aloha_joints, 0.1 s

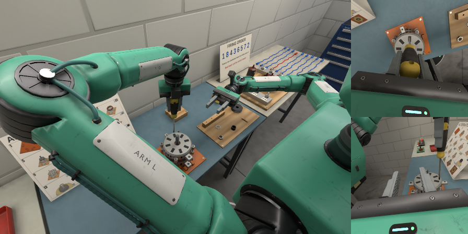R joints 67 58 -75 121 -20 41 96, 436 -64 238, -21 98 -5, 98 21 0, 42. L joints 129 27 -116 107 -58 77 42, 512 88 260, -1 1 -100, -44 -90 -1, 31. Torso joints 637. Base. Camera 112 369 700, 57 -41 -71, -58 -82 1
[2.246, 0.472, -2.018, 1.870, -1.015, 1.342, 0.738, 0.29, 1.168, 1.020, -1.315, 2.118, -0.343, 0.721, 1.680, 0.39, 0.637, 0.000, 0.000, 0.000]

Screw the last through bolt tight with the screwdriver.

[2.307, 0.417, -2.095, 1.858, -0.948, 1.275, 1.214, 0.00, 1.168, 1.020, -1.315, 2.118, -0.343, 0.722, 1.680, 0.39, 0.637, 0.000, 0.000, 0.000]
